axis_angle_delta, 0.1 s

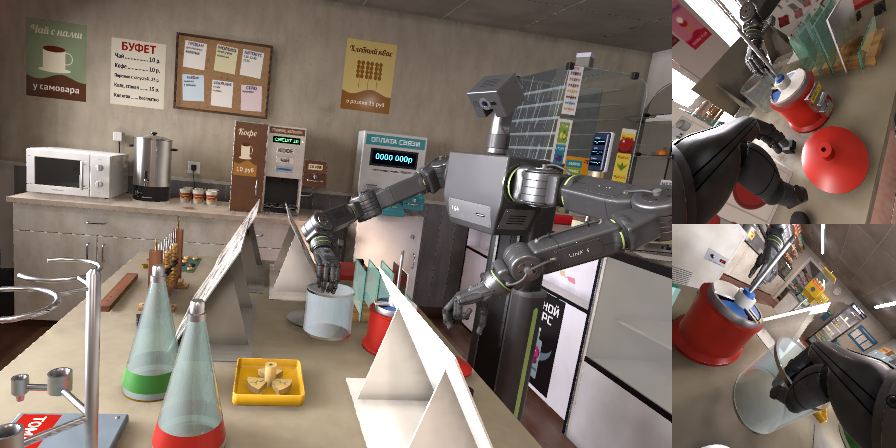R 576 26 126, 5 26 -96, 0 97 26, 0, tips 15 33 104, 18 44 106, 4 41 103, -11 39 102, -23 42 91. L 361 323 132, -1 0 -100, -70 71 0, 53, tips 13 -6 105, 20 -72 105, 5 -72 106, -8 -34 55, -18 -33 50. Base. Camera 1070 1095 508, -41 -90 -17, -91 40 11

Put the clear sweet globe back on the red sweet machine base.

right position: 0.0 0.0 2.0; rotation: 1.00 -0.01 0.03 0.3; thumb: 0.1 3.6 -2.4; index: -0.3 -2.5 -1.4; middle: 0.0 -0.5 -0.3; ring: 0.1 -0.5 -0.3; little: -0.1 -0.1 0.0
left position: 0.0 0.0 0.0; gripper: 5.3; thumb: 0.0 0.1 0.0; index: 0.0 0.0 0.0; middle: 0.0 0.0 0.0; ring: 0.0 0.0 0.0; little: 0.0 0.0 0.0
base: 0.0 0.0 0.0
